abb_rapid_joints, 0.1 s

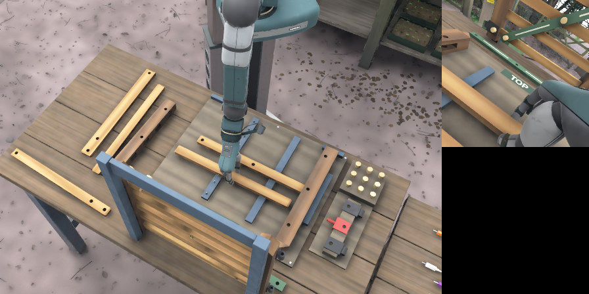R joints 26 57 121 -37 19, 496 -189 38, 14 15 -98, 75 -66 0, 13, tips 17 27 124, 15 66 125, 7 45 63. Torso joints 797. Base. Camera 1196 -414 1397, -51 13 -85, 26 97 0
MoveAbsJ [26.5,57.3,121.5,-37.5,19.1], vmax, fine, tool0;
g_MoveTo 13.1;
Set_thumb [16.8,27.4,123.8];
Set_index [15.5,66.3,124.7];
Set_middle [6.7,44.7,62.8];
Set_torso [796.7];
Set_base [0.0,0.0,0.0];

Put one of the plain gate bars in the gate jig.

MoveAbsJ [26.1,57.3,121.2,-37.1,19.6], vmax, fine, tool0;
g_MoveTo 0.1;
Set_thumb [18.2,48.2,116.9];
Set_index [18.7,45.0,117.6];
Set_middle [6.7,44.2,63.4];
